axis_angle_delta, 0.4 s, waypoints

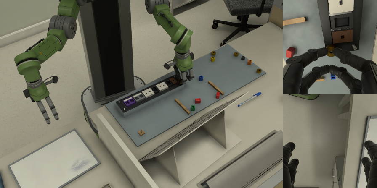R 406 -429 92, 0 0 -100, 97 25 0, 126, tips 18 -74 147, 18 74 147, -18 74 147, -18 -74 147. L 459 198 73, 0 14 -99, -100 -2 -1, 8, tips 19 12 143, 18 -11 145, -18 -5 142, -18 4 142. Base. Camera 1370 -361 1129, -63 24 -74, 37 93 -2

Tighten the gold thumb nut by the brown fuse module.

right position: 0.0 0.0 0.0; rotation: -0.87 0.49 -0.04 0.1; index: 0.0 0.0 0.0; middle: 0.0 0.0 0.0; ring: 0.0 0.0 0.0
left position: -0.4 0.6 -2.1; rotation: 0.11 0.10 -0.99 11.3; gripper: 0.0; thumb: -0.1 -2.5 -1.4; index: 0.0 4.0 -2.8; middle: 0.0 3.2 -2.3; ring: 0.0 -3.2 -2.4
base: 0.0 0.0 0.0
